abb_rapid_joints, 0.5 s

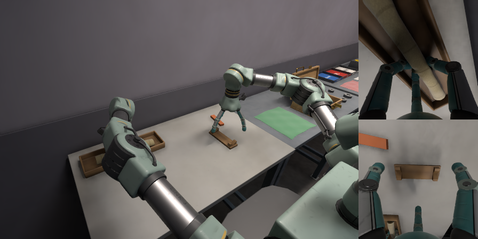R joints 109 37 -97 86 -115 117 37, 544 -228 93, 0 0 -100, -88 47 0, 142, tips 0 -83 146, 71 41 147, -71 41 146. L joints 107 17 -125 47 -86 85 -3, 699 212 21, 17 0 -99, 99 -4 17, 27, tips 0 26 148, 12 -15 145, -12 -15 145. Torso joints 254. Base. Camera 47 394 618, 68 -48 -55, -56 -83 2
T_ROB_R: MoveAbsJ [109.4,37.4,-97.2,86.1,-114.7,117.4,37.3], vmax, fine, tool0;
T_ROB_R: g_MoveTo 142.1;
T_ROB_R: Set_thumb [0.0,-82.6,146.2];
T_ROB_R: Set_index [71.5,40.9,146.5];
T_ROB_R: Set_middle [-70.8,40.7,146.3];
T_ROB_L: MoveAbsJ [106.9,16.5,-124.8,47.0,-85.9,84.9,-3.0], vmax, fine, tool0;
T_ROB_L: g_MoveTo 27.0;
T_ROB_L: Set_thumb [0.0,26.1,147.7];
T_ROB_L: Set_index [12.2,-14.5,144.8];
T_ROB_L: Set_middle [-12.4,-15.0,144.6];
Set_torso [254.0];
Set_base [0.0,0.0,0.0];

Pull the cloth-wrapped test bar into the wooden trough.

T_ROB_R: MoveAbsJ [109.3,37.3,-97.3,85.8,-114.7,117.4,37.2], vmax, fine, tool0;
T_ROB_R: Set_thumb [0.0,-83.3,146.1];
T_ROB_R: Set_index [71.4,40.8,146.6];
T_ROB_R: Set_middle [-70.7,40.8,146.4];
T_ROB_L: MoveAbsJ [106.9,16.4,-124.9,46.8,-85.9,84.9,-3.2], vmax, fine, tool0;
T_ROB_L: g_MoveTo 39.9;
T_ROB_L: Set_thumb [0.0,23.2,145.2];
T_ROB_L: Set_index [27.2,-12.3,146.9];
T_ROB_L: Set_middle [-28.0,-11.5,147.4];
Set_base [-0.1,-0.2,0.0];
